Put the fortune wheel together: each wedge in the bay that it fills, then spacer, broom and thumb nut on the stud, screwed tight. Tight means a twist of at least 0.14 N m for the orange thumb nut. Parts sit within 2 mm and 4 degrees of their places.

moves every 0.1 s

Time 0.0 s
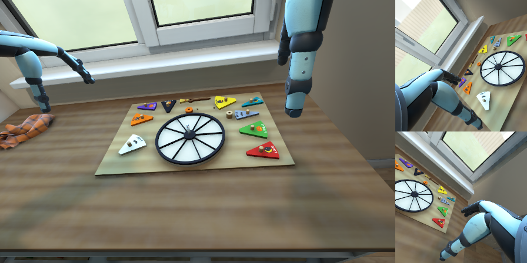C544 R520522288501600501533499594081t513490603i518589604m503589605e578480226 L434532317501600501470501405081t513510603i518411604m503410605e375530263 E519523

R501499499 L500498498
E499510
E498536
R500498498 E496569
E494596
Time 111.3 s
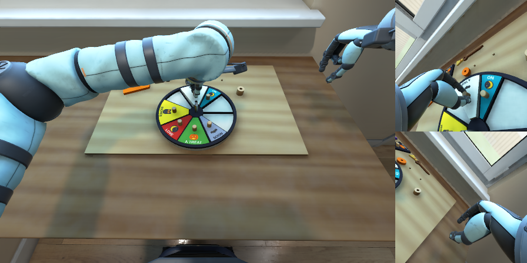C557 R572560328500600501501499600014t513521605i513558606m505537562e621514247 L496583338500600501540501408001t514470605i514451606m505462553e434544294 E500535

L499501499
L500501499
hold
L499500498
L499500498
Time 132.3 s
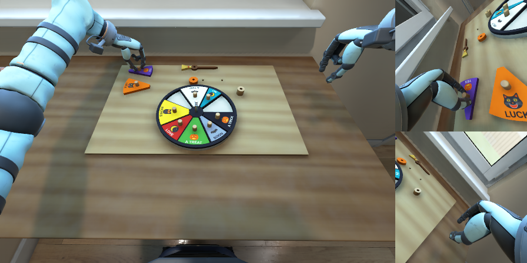C557 R572560328500600501501499600014t513521605i513558606m505537562e622514247 L448587374502600500417501444004t513473605i513450606m506463562e419553290 E500535

Lt500495500i501507500
Lt500496499i500505498
Lt501492497i501509496m500500498
Lt501490496i501509496m500500497
Li501507496
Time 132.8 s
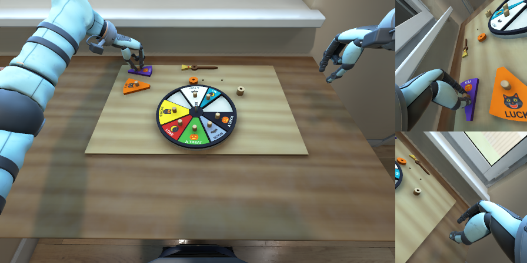C557 R572560328500600501501499600014t513521605i513558606m505537562e622514247 L448587374502600500417501444002t513473605i513453606m506463560e419553291 E500535

Lt501491497m500500497
Lm500500497
hold
L500497497
L500494497i502509497m500500498
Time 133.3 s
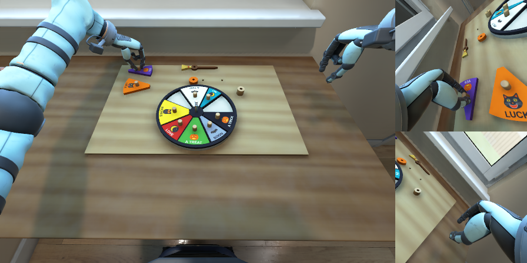C557 R572560328500600501501499600014t513521605i513558606m505537562e622514247 L448587374502600500417501444002t513472604i513452605m506463557e419553290 E500535

L500490498500499500500
L499486498
L499483497500497500500i501509497m500500498
L502482495500493500500
L505483493500489500500
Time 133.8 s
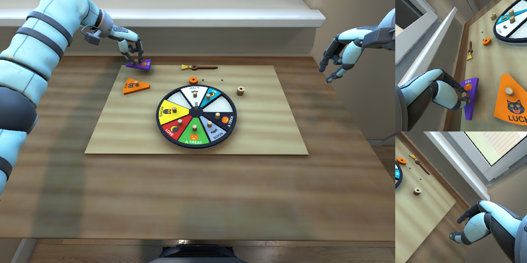C557 R572560328500600501501499600014t513521605i513558606m505537562e622514247 L449580373502600500421501439002t513472604i514452606m506463554e417551290 E500535

L509487489500484500500
L513491486500481500500
L512493486501481499500
L511494487500481499500
L510495488500481500500
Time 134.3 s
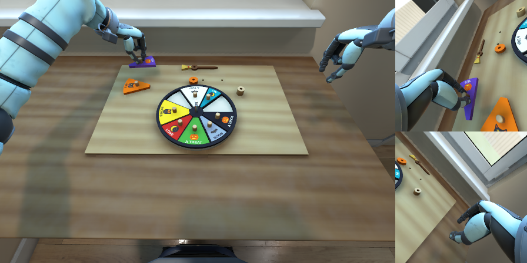C557 R572560328500600501501499600014t513521605i513558606m505537562e622514247 L455576367501600501446502416002t513472604i514452605m506463554e408553286 E500535

L509496488500481500500
L509497489499481499500
L509496489499480499500
L510496489500480500500
L510495489500481500500
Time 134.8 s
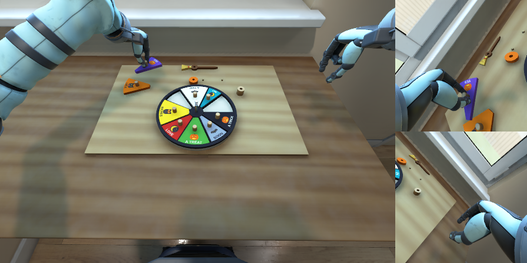C557 R572560328500600501501499600014t513521605i513558606m505537562e622514247 L460575362501600501481502402002t513472604i514452605m506463554e406550285 E500535

L509496488500481500500
L509497488500480500500
L508498489499480500500
L508498489499481500500
L509498489500481500500
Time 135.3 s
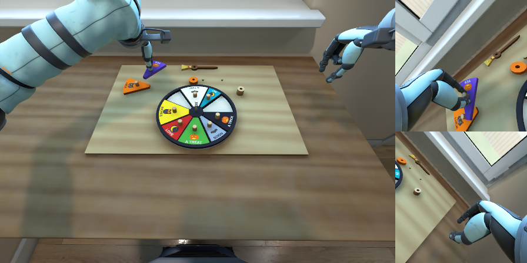C557 R572560328500600501501499600014t513521605i513558606m505537562e622514247 L464574356500600501518501402002t513472604i514452605m506463554e410547288 E500535

L510497489500480500500
L509498489500480500500
L510499488500481500500
L510498488500481500500
L510498489500480500500
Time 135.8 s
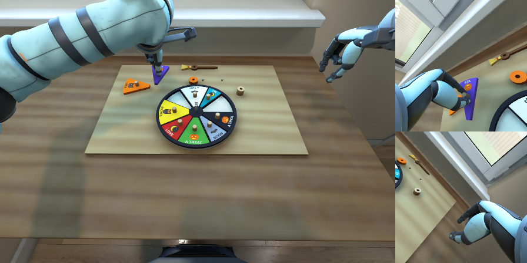C557 R572560328500600501501499600014t513521605i513558606m505537562e622514247 L470574350500600502552502415002t513472604i514452605m506463554e419541291 E500535

L510498489500480500500
L511498489500480500500
L511499489500481500500e525476502
L510500489500481500500e526470500
L510500487500481500500e528471498
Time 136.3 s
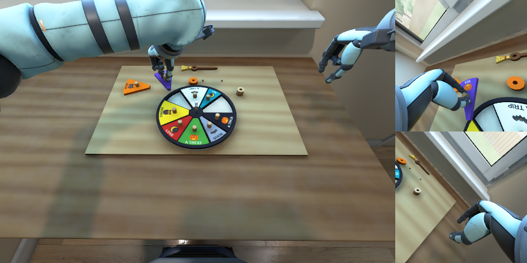C557 R572560328500600501501499600014t513521605i513558606m505537562e622514247 L476575345499600502580502440002t513472604i514452605m506463554e430528292 E500535

L511501486499481500500e531470496
L511500486499483499500e535463491
L510501486499485500500e537465488
L509498487500486500500e537472486
L508503488500488500500e534484489
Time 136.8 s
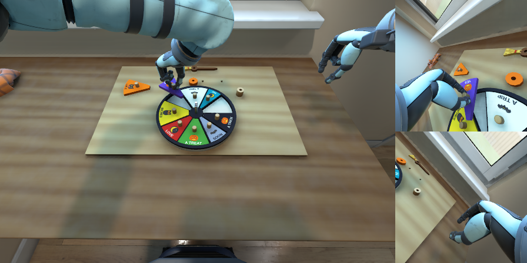C557 R572561328500600501501499600014t513521605i513558606m505537562e621514247 L482577337499600500595502468002t513472604i514452605m506463554e448509287 E500535

L507505491500491500500e527493492
L507506493500493500500e522498494
L505507494500495500500
L503502495501497500500e512501498
L501503496
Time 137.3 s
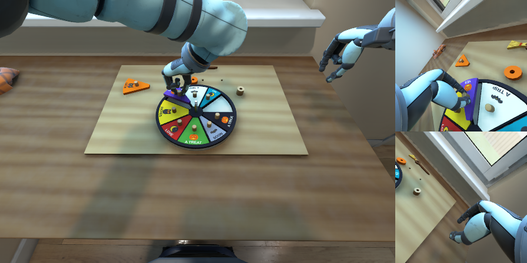C557 R572560328500600501501499600014t513521605i513558606m505537562e621513247 L486580334498600501598502480002t513472604i514452605m506463554e459505283 E500535

L500501498
L499502499
hold
hold
hold
hold
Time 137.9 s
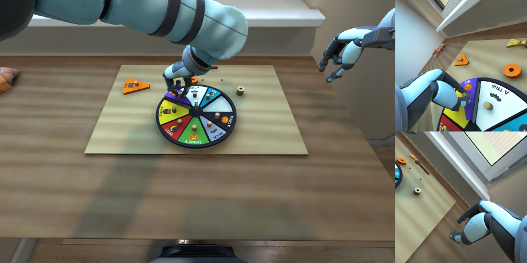C557 R572560328500600501501499600014t513521605i513558606m505537562e621513247 L486581334498600501598502480002t513472604i514452605m506463554e459506283 E500535

L499499499
hold
hold
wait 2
L498498499
L498498500
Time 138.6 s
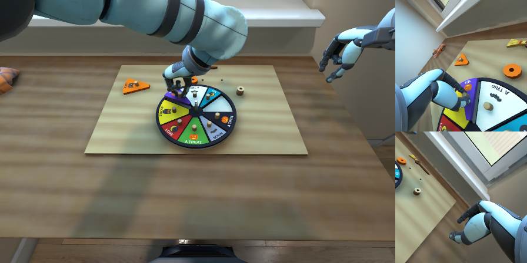C557 R572560328500600501501499600014t513521605i513558606m505537562e621513247 L486581334498600501598502480002t513472604i514452605m506463554e459506283 E500535

hold
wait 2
L499499498
L500499497500501500500
L500499497
L499499498500501500500
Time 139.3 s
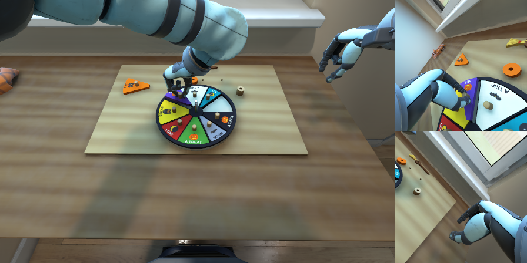C557 R572560328500600501501499600014t513521605i513558606m505537562e621513247 L486581334498600501598502479002t513472604i514452605m506463554e459506283 E500535

L499500499
hold
L499500499
L499501499
hold
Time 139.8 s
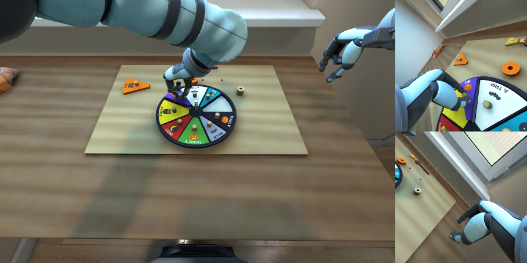C557 R572560328500600501501499600014t513521605i513558606m505537562e621513247 L486582334498600501598502479002t513472604i514452605m506463554e459506283 E500535

L499500499
L499500499
L499501499
L499501499
L499501499
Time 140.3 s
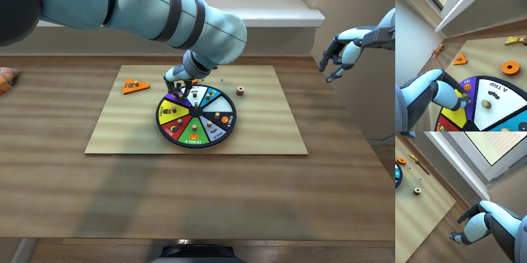C557 R572560328500600501501499600014t513521605i513558606m505537562e621514247 L486583334498600501598502479002t513472604i514453605m506463554e460507284 E500535

L499501499
L499501499
L499499499
hold
hold
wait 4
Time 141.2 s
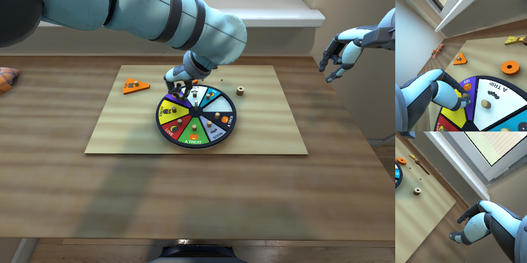C557 R572560328500600501501499600014t513521605i513558606m505537562e621514247 L486583334498600501598502479002t513473604i514453605m506463554e460507284 E500535

L499498498
L499498497
L500499497
hold
hold
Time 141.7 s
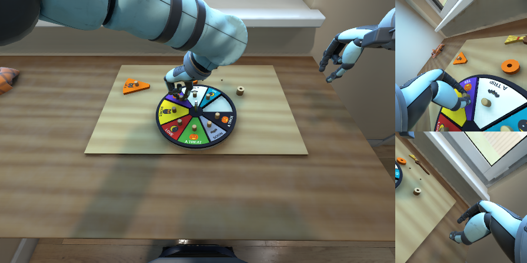C557 R572560328500600501501499600014t513521605i513558606m505537562e621513247 L487583333498600501598502479002t513472604i514453605m506463554e460507283 E500535

hold
L500499498
L500500498
L499501498
L499501498
L499500499
L499500499
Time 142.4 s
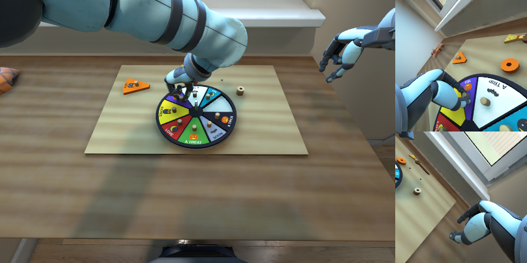C557 R572560328500600501501499600014t513521605i513558606m505537562e621513247 L487584333498600501598502479002t513472604i514453605m506463554e460507283 E500535

hold
L499500499
hold
L499498499
hold
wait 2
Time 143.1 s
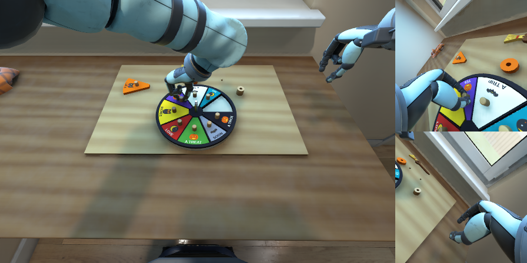C557 R574558328500600501502499600014t513521605i513558606m505537562e622512247 L489583334498600501597502477002t513472604i514453605m506463554e461505285 E500535

hold
hold
L499499498t501493498i501507498m500499499
Lt500497499i500503499m500500499
Lt500501500i500499500m500501500
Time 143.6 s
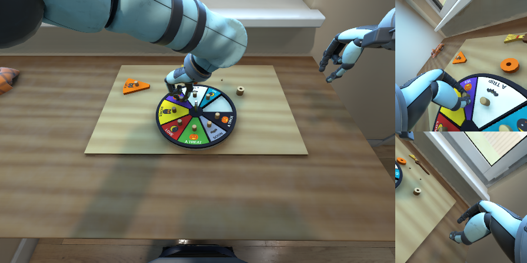C557 R572560328500600501501499600014t513521605i513558606m505537562e621513247 L487584333498600501598502479003t513473604i513452606m506463553e460507284 E500535

Lm500501501
Lt500502500i500498500
Lt500502500i500498500
Lt500505500i499495500
Lt500506500i499490500m500499503
Lt500504500i499489499m500500503
Li500490499
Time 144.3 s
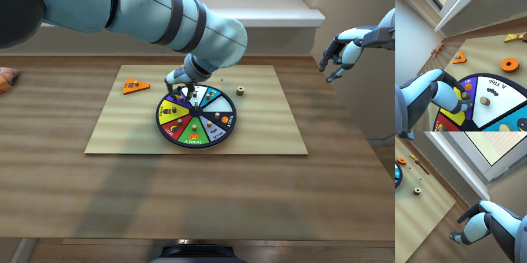C557 R572560328500600501501499600014t513521605i513558606m505537562e621513247 L487585333498600501598502479014t513479604i513442605m506463556e460507284 E500535

Li500496500m499501506
Li500501501m499500505
Li500503501
Li500503500m500500502
Li500503500
L499498499i500503500m500500501
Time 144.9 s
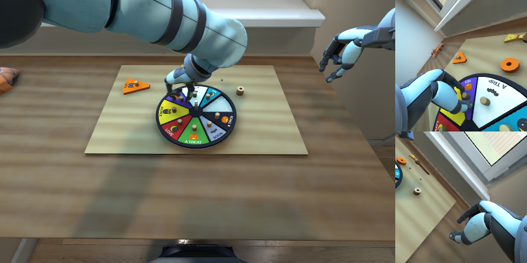C557 R572560328500600501501499600014t513521605i513558606m505537562e621514247 L487585333498600501598502479014t513479604i513441605m505464562e460507284 E500535

L499493499t500497499i500504499
L499487499t500499500i500501500
L494482502
L487480505500501499500
L476483511500502499500t500501500
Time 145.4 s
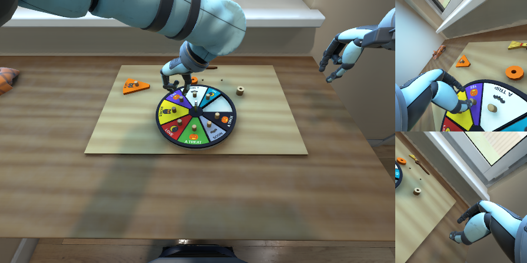C557 R572560328500600501501499600014t513521605i513558606m505537562e621514247 L484578334499600501598501478013t513478604i513443606m505464562e457504282 E500535

L466487517500502500500
L460492520500503500500
L458496521500503500500
L458499521500503500500
L460501521501503500500
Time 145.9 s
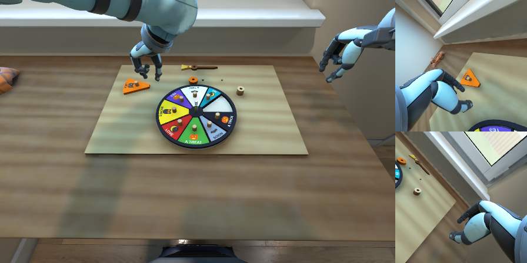C557 R572560328500600501501499600014t513521605i513558606m505537562e621513247 L464575345499600500596501473013t513479604i513442606m505464562e442504284 E500535

L463505519501502500500
L467510516
L477515511501501500500
L488518505
L496517501
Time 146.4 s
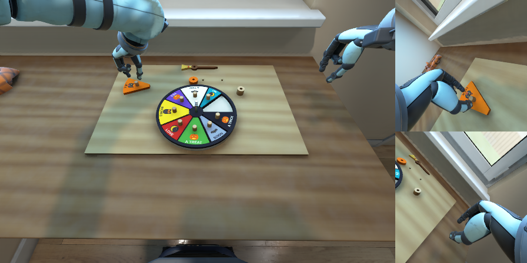C557 R572560328500600501501499600014t513521605i513558606m505537562e622514247 L449582353500600501596501471014t513479604i513442606m505464562e433511287 E500535

L500513499
L500508498
L499503498
L499501498
hold
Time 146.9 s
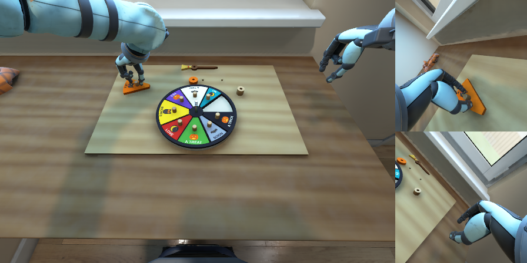C557 R572560328500600501501499600014t513521605i513558606m505537562e622514247 L449587353500600501596501471014t513479604i513442606m505464562e433513288 E500535

hold
L500499499
hold
hold
L500500499
Lt500498501i500504500
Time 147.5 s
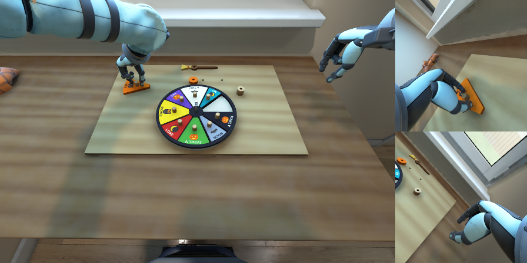C557 R572560328500600501501499600014t513521605i513558606m505537562e622514247 L450587353500600501596501471013t513479604i513442606m505464562e434513288 E500535

L500500499t500496501i500506500
Lt500495500
Lt500494500i500506500
Lt500494500i501506500
Lt500495500i501506500
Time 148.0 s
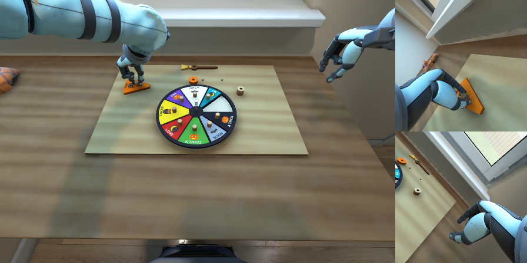C557 R572560328500600501501499600014t513521605i513558606m505537562e622514247 L450587353500600501596501471003t513473605i513450606m505464562e434513288 E500535

Lt500494500i501507500
Lt500496498i500505498
Lt500492497i501509496m500500498
Lt501491497i502509496m500500497
Lt501489497i502510497
